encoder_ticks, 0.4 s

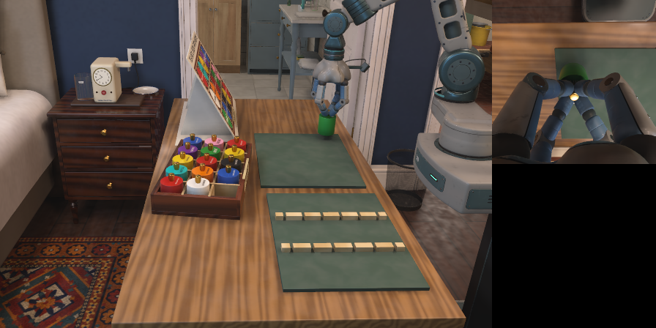R joints 98 -76 14 115 0 51 -66, 358 -291 100, 0 0 -100, 71 70 0, 9, tips 0 -14 155, 14 0 155, 0 14 155, -14 0 155. Torso joints 597. Base. Camera 684 1111 585, -5 -90 -43, -100 4 2
3160,1180,2210,3354,2048,2629,1299,9,0,-14,155,14,0,155,0,14,155,-14,0,155,597,0,0,2048

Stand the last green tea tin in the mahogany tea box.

3112,1170,2155,3329,2048,2710,1356,0,0,-6,151,1,0,149,0,1,148,0,0,148,597,0,0,2048
